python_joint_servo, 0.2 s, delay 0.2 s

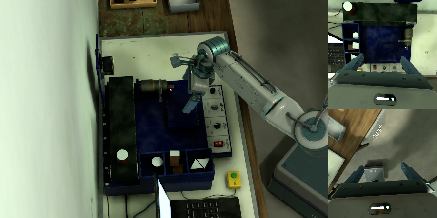R joints 48 0 68 0 -116 0, 725 -239 1111, 0 0 -100, 0 -100 0, 110. L joints -9 64 103 48 -76 54, 471 596 1031, 24 20 -95, 65 -76 0, 110. Torso joints 943. Camera -93 1339 2386, 36 -41 -84, -75 -66 0
right.servo_j([0.837, 0.001, 1.182, 0.000, -2.018, 0.000])
right.gripper.move(0.110)
left.servo_j([-0.152, 1.109, 1.793, 0.834, -1.325, 0.939])
left.gripper.move(0.110)
torso.move(0.943)

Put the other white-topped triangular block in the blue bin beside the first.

finish()
